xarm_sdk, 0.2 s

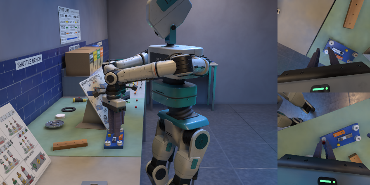R 424 61 66, 0 1 -100, 84 54 0, 14. L 530 225 88, 0 0 -100, 14 -99 0, 34. Base. Camera 980 1285 565, -46 -85 -24, -88 48 -1
right.set_servo_cartesian([424.5, 61.1, 66.2, 179.9, -0.4, 122.9])
right.set_gripper_position(91)
left.set_servo_cartesian([529.8, 224.6, 88.2, 179.9, 0.1, 8.1])
left.set_gripper_position(227)
base.move(0.0, 0.0, 0.0)

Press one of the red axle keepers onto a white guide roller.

right.set_servo_cartesian([425.3, 61.7, 66.0, 179.9, -0.4, 122.9])
right.set_gripper_position(0)
left.set_servo_cartesian([529.8, 224.8, 88.1, 179.8, 0.1, 8.1])
